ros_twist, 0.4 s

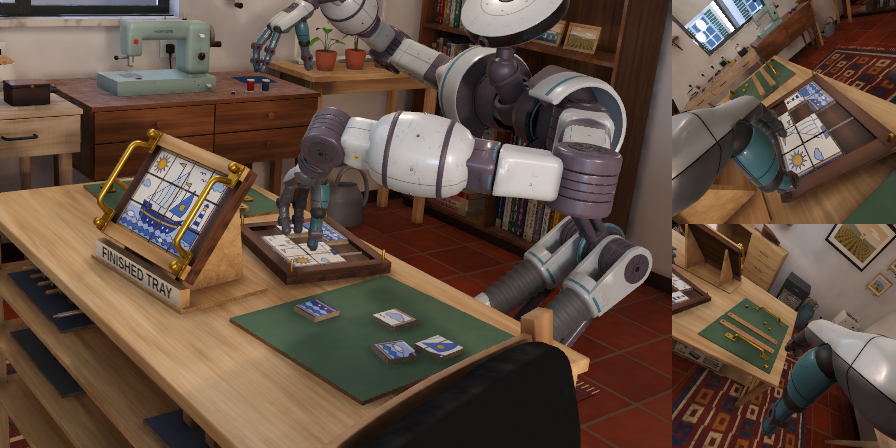R 560 -430 294, 0 0 -100, 98 21 0, 119, tips 21 -14 152, 30 130 154, 6 130 155. L 735 250 86, 1 -1 -100, -9 100 -1, 67, tips 21 -14 153, 30 -102 155, 5 -102 154. Base. Camera 1341 1846 693, -37 -87 -32, -93 36 8

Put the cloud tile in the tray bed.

right_twist: {linear: {x: 0.000, y: 0.000, z: 0.000}, angular: {x: 0.00, y: 0.00, z: 0.00}}
right_gripper: {position: 0.119}
right_thumb: {thumb_x: 0.000, thumb_y: 0.000, thumb_z: 0.000}
right_index: {index_x: 0.000, index_y: 0.000, index_z: 0.000}
right_middle: {middle_x: 0.000, middle_y: 0.000, middle_z: 0.000}
left_twist: {linear: {x: 0.000, y: 0.000, z: 0.000}, angular: {x: 0.00, y: 0.00, z: 0.00}}
left_gripper: {position: 0.068}
left_thumb: {thumb_x: 0.000, thumb_y: 0.000, thumb_z: 0.000}
left_index: {index_x: 0.000, index_y: 0.000, index_z: 0.000}
left_middle: {middle_x: 0.000, middle_y: 0.000, middle_z: 0.000}
cmd_vel: {linear: {x: 0.000, y: 0.000}, angular: {z: 0.184}}
